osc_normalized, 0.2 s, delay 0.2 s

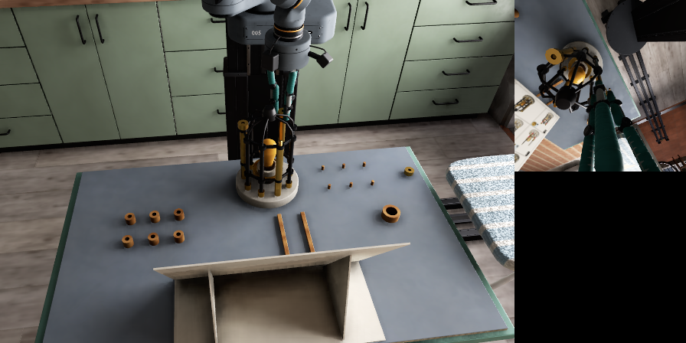R 388 36 223, 0 -1 -100, -95 -31 0, 24. Base. Camera 1279 -61 863, -72 3 -69, 3 100 1

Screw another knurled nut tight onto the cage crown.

[0.000, 0.000, 0.000, 0.006, 0.002, -0.696, 0.72, 0.000, 0.000, 0.000]
